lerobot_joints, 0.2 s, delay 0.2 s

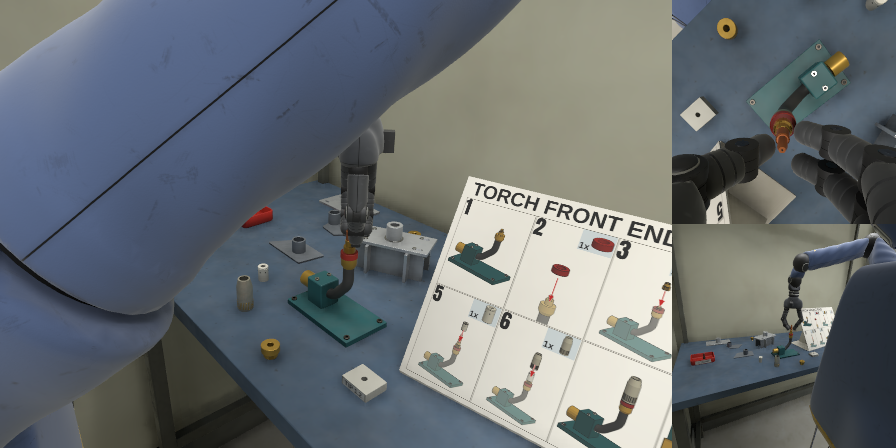R joints 130 17 -109 117 -67 31 137, 597 48 176, 0 -1 -100, 60 80 -1, 14, tips 0 -19 177, 15 18 178, -15 18 178. Torso joints 555. Camera 177 -515 495, 51 76 -41, 83 -55 2
{"j1.pos": 129.6, "j2.pos": 16.6, "j3.pos": -108.7, "j4.pos": 117.2, "j5.pos": -67.0, "j6.pos": 30.6, "j7.pos": 137.3, "grip.pos": 9, "thumb_x.pos": 0.0, "thumb_y.pos": -19.1, "thumb_z.pos": 176.7, "index_x.pos": 15.2, "index_y.pos": 17.7, "index_z.pos": 178.1, "middle_x.pos": -15.2, "middle_y.pos": 17.6, "middle_z.pos": 177.8, "t1.pos": 554.6}

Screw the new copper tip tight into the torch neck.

{"j1.pos": 132.2, "j2.pos": 15.1, "j3.pos": -112.0, "j4.pos": 117.1, "j5.pos": -62.9, "j6.pos": 31.8, "j7.pos": 94.4, "grip.pos": 10, "thumb_x.pos": 0.0, "thumb_y.pos": -19.3, "thumb_z.pos": 176.8, "index_x.pos": 15.2, "index_y.pos": 17.8, "index_z.pos": 178.1, "middle_x.pos": -15.2, "middle_y.pos": 17.8, "middle_z.pos": 177.7, "t1.pos": 555.3}
